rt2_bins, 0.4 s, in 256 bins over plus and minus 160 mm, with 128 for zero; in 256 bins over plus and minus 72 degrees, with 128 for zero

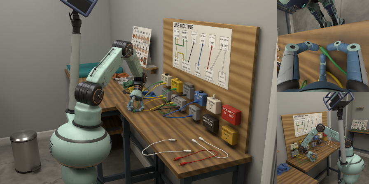R 304 241 11, -42 -51 -75, 47 59 -66, 25, tips 0 -20 133, 17 10 133, -18 10 132. Base. Camera -290 -1508 714, 33 90 -29, 94 -35 -2

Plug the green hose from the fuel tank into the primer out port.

0 130 128 126 128 127 125 210 128 128 128 128 128 128 128 128 128 128 128 128
